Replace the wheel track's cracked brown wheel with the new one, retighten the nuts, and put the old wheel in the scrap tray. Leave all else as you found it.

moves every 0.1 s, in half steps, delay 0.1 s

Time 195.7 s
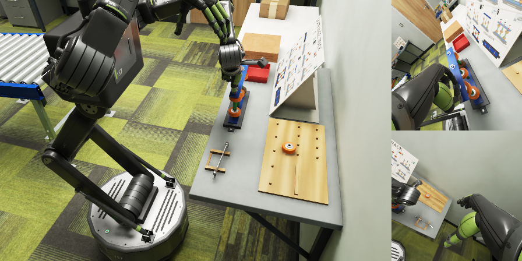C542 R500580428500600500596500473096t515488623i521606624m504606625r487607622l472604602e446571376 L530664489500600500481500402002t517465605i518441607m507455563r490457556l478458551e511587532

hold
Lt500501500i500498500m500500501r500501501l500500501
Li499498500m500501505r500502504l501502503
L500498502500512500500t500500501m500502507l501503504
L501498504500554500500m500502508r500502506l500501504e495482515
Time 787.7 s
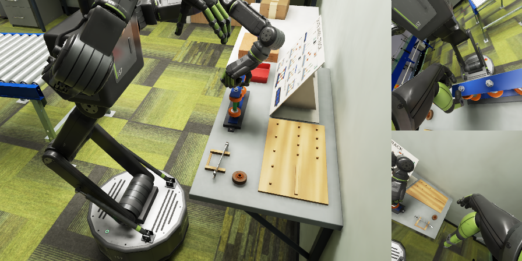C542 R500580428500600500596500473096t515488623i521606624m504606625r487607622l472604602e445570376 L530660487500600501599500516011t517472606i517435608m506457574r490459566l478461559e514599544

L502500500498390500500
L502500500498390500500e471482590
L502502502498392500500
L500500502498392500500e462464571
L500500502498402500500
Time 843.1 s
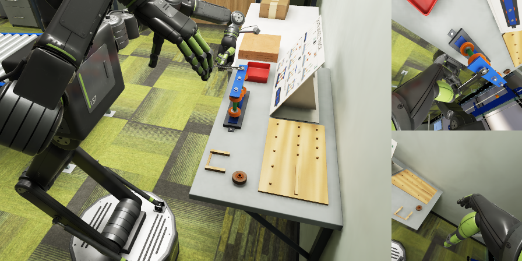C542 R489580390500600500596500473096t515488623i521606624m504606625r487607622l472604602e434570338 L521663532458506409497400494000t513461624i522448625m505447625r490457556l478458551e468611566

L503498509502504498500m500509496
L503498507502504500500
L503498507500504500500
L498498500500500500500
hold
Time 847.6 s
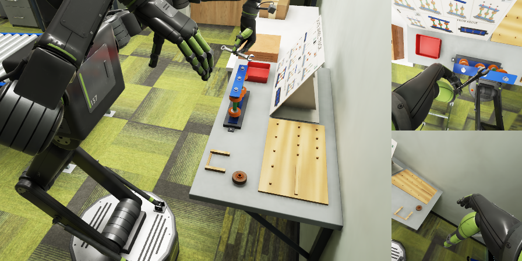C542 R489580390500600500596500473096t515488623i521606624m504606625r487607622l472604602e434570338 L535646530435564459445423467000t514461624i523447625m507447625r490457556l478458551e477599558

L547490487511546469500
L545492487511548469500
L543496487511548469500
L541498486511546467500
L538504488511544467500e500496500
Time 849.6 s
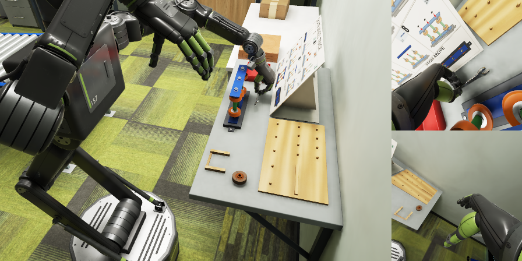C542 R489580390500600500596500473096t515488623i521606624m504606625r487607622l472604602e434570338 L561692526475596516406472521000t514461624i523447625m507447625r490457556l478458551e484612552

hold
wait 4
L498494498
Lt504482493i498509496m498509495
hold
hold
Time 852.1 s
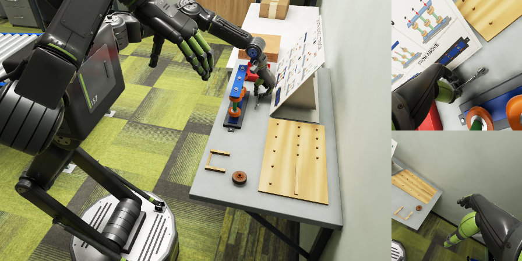C542 R489580390500600500596500473096t515488623i521606624m504606625r487607622l472604602e434570338 L561696526470594517408467521005t514464624i523444625m506444625r490457556l478458551e487614549

Lt500499500m500499500r500501501l500500501
Lt500499500
Lt500504500i500495500m500495500r500502502l500501503
Lr500503503l500501503
L500498498t501504500m500496500r500501506l500500504
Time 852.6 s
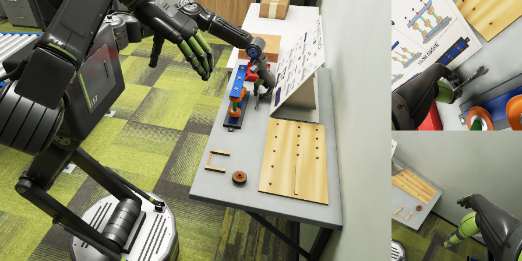C542 R489580390500600500596500473096t515488623i521606624m504606625r487607622l472604602e434570338 L561696526470594517408467521010t514466624i524441625m506440625r490459558l478459553e487614549

Li500497500r500501504l500500503
Lt501505500i500493500m500495500r500501503l501501505
L500496498i500491500r500500502l501502503
Li501491501r500499503l501501503
L500496498i501493501r500499503
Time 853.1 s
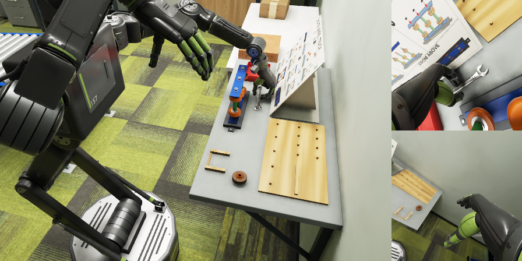C542 R489580390500600500596500473096t515488623i521606624m504606625r487607622l472604602e434570338 L561695526470594517408467521022t515472624i523435624m506434625r490460563l479461559e487614548

L500494500i501494502
L498492500
L498490500
L498488500
L498482500i500501500
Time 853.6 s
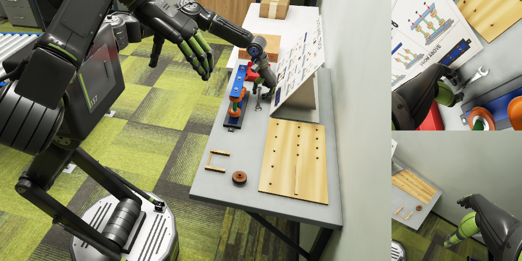C542 R489580390500600500596500473096t515488623i521606624m504606625r487607622l472604602e434570338 L562694526470594517408467521026t515473624i524429626m506434625r490460566l479461560e487614548

L496476497i500504499
L496478497
L496486497
hold
hold
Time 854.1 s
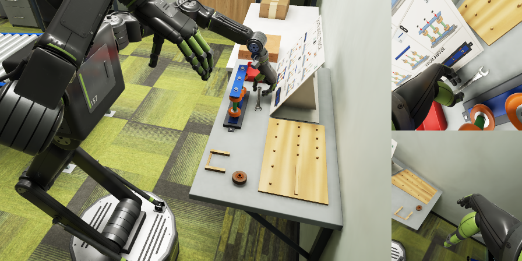C542 R489580390500600500596500473096t515488623i521606624m504606625r487607622l472604602e434570338 L561690526470594517408467521025t515473624i524433625m506434625r490460566l479461560e486612549

L496460499499500494500
L494424499498500489500e478466525
L492406501496500489500
L492404501495500491500
L494400499495500493500
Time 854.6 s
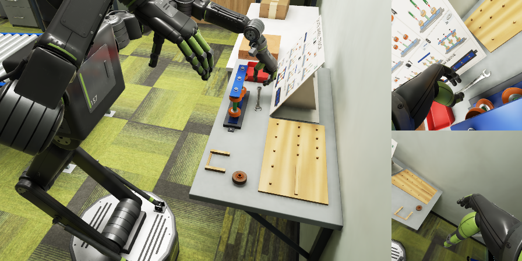C542 R489580390500600500596500473096t515488623i521606624m504606625r487607622l472604602e434570338 L561675526477596515406474522025t515473624i524433625m506434625r490460566l479461560e482607554

L497398491495500495500
L489406470493500495500
L479422444493500493500e491474505
L470450414495500491500
L465478393495500491500
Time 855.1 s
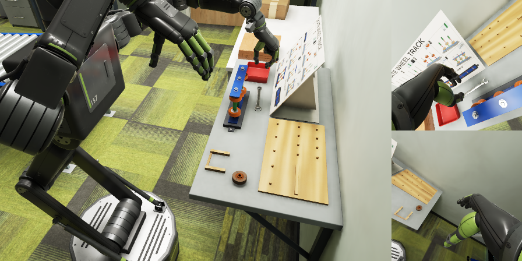C542 R489580390500600500596500473096t515488623i521606624m504606625r487607622l472604602e434570338 L558652518484598509404482523025t515473624i524433625m506434625r490460566l479461560e477601558

L463494382495502493500
L463496382495502493500e525484472
L462494384495502491500
L462492386495502491500
L464492387495502493500
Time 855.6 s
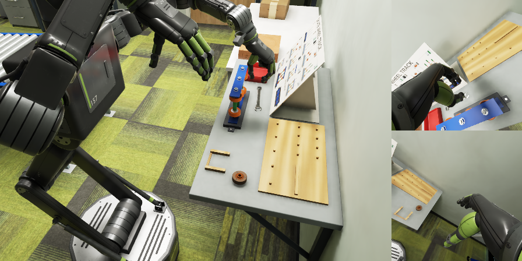C542 R489580390500600500596500473096t515488623i521606624m504606625r487607622l472604602e434570338 L549650486492600505404491525025t515473624i524433625m506434625r490460566l479461560e482597553

L468492385493502491500
L467496383493502491500e541486434
L464502385495500491500e540482428
L466510389497500493500e539488423
L467520395e538500415
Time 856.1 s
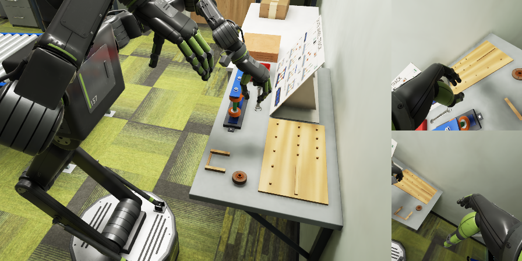C542 R489580390500600500596500473096t515488623i521606624m504606625r487607622l472604602e434570338 L541650455500600501403499526025t515473624i524433625m506434625r490460566l479461560e492593537

L468528397e535506411
L470536400e531514408
L472540402e526518405
L471542404e520522406
L471542404e512524401
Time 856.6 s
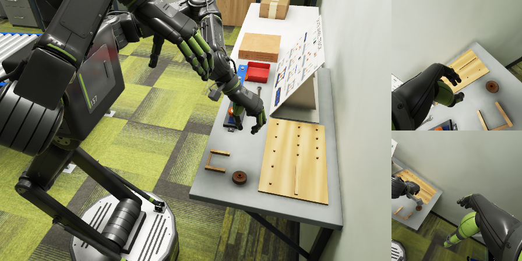C542 R489580390500600500596500473096t515488623i521606624m504606625r487607622l472604602e434570338 L533660428500600501404500526025t515473624i524433625m506434625r490460566l479461560e501595512

L474536411e505522408
L483522444
hold
hold
hold
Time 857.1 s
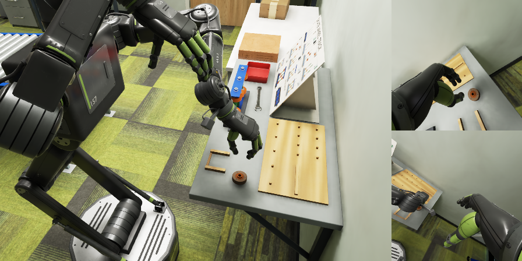C542 R488580389500600500596500473096t515488623i521606624m504606625r487607622l472604602e434570338 L529667412500600501403500526025t515473624i524433625m506434625r490460566l479461560e503600494

hold
hold
hold
L498498502
hold
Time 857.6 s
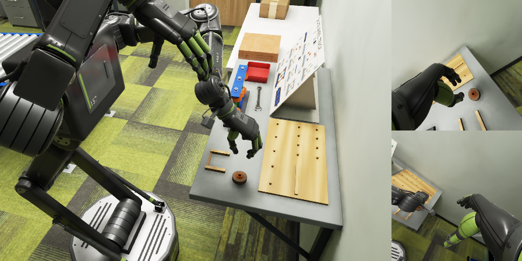C542 R489580389500600500596500473096t515488623i521606624m504606625r487607622l472604602e434570338 L529666412500600501404500526025t515473624i524433625m506434625r490460566l479461560e503600494

L499500506
hold
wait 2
Lt500501501i500499501m500501500
Lt499509502i498489503m499507496
Lt499523502i497475502m499519478
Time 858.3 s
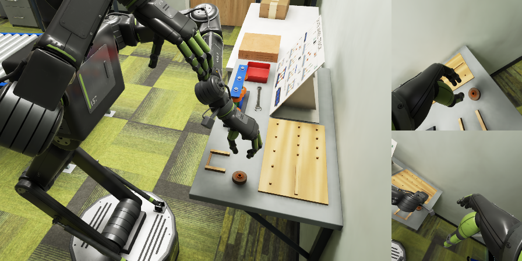C542 R489580390500600500596500473096t515488623i521606624m504606625r487607622l472604602e434570338 L529667413500600501404500526026t515474625i524432626m506434625r490460566l479461560e503600495

Lt500532499i494468498m500521462
Lt501530497i495473496m499514461
Lm501504473
Li496494498
Lm501500495
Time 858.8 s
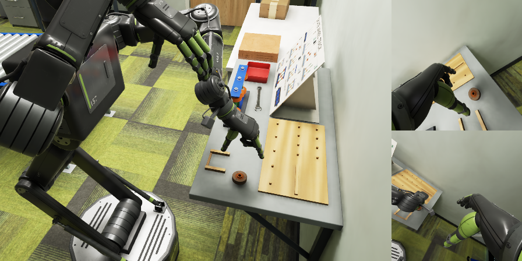C542 R489580390500600500596500473096t515488623i521606624m504606625r487607622l472604602e434570338 L529667413500600501404500526070t515511623i518395624m506457578r490460566l479461560e503600495

Lm500500498
L498514500t499484501i499512502
L498544500t500484501m500500499
L498566500t500486501i500512501
L496570497498500500500t501500500i500501500
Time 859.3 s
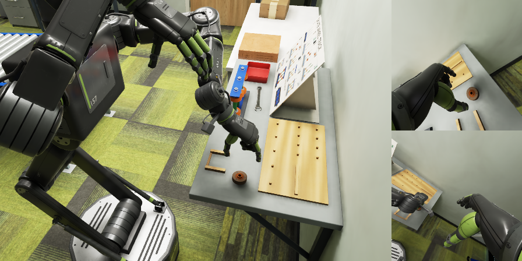C542 R488580390500600500596500473096t515488623i521606624m504606625r487607622l472604602e434570338 L529673413500600501403500526052t515498624i515405626m506457575r490460566l479461560e503603494

L496564497t501489500i501513500m500500498r500500499l500500499e500536486
L498556500t500496500i500504500m500499500r499500500l500501500
L500548500m500500501
L500540500t500492500i500507500m500500501l501500500
L498534500t500501500i500501500
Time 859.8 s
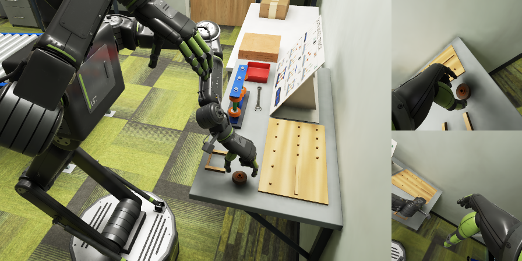C542 R489580390500600500596500473096t515488623i521606624m504606625r487607622l472604602e434570338 L529689412500600500404500526042t515492625i515412626m506456574r490460566l479461560e503613491

L498532502
L500524502
hold
hold
hold
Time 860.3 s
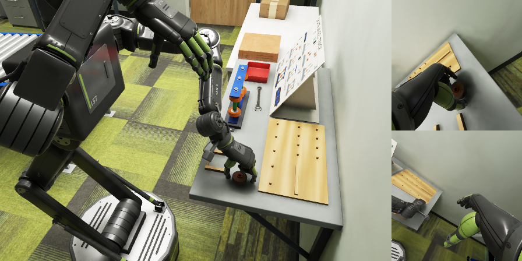C542 R489580390500600500596500473096t515488623i521606624m504606625r487607622l472604602e434570338 L529696412500600500404500526042t515492625i515414626m506456574r490460566l479461560e503618490

L498498502
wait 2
L497498504t500497500i500503500
L497498506t500483499i501517499m500500498r500500498l500500498
L497498506t500495500i500505500m500500499r501500500l499500500
Lt501479497i502520497m500500498r500500498l500500498
Lt499508500i499492500m500500501r500500501l500500501
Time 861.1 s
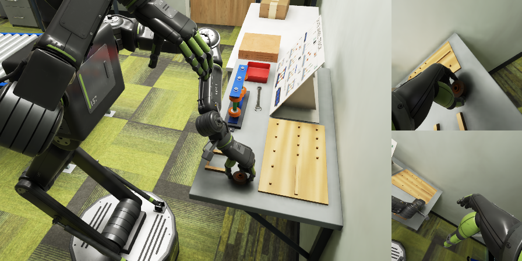C542 R489580390500600500596500473096t515488623i521606624m504606625r487607622l472604602e434570338 L529696412500600500404500526028t515483625i516424626m506456573r490460565l479461559e503618490

Lt499510500i499490500
Lt500512500i499489500
Lt500496500i500503500r500500501
Lt500494500i500504500
Li500504500
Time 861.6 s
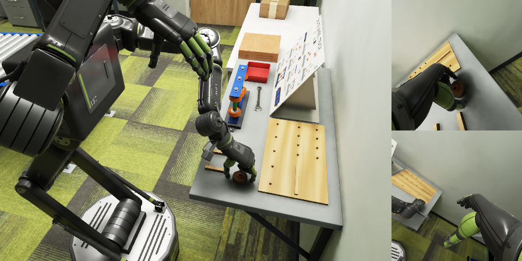C542 R489580390500600500596500473096t515488623i521606624m504606625r487607622l472604602e434570338 L529696412500600500404500526040t515491625i515416626m506456574r490460566l478461559e503618490

Lt500496500i500505500
Lt500497500
Lt500497500i500505500
Lt500496500i500506500
Lt500499500i500503500
Lt501494499i501506499m500500499r500500499l501500499
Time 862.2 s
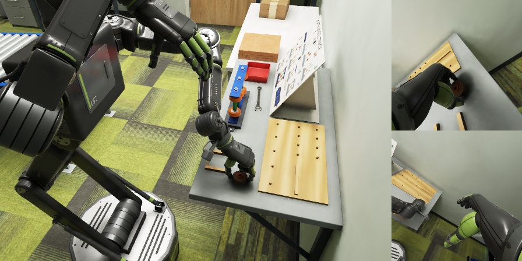C542 R489580390500600500596500473096t515488623i521606624m504606625r487607622l472604602e434570338 L529696412500600500404500526028t515483625i515424626m506456574r490460566l478461560e503618490

Lt501491498i501509498m500500497r500500497l501500497
hold
Lt501490499i501510499m500500497r500500497
Lm500500497r500500497l501499497
Lm500500497
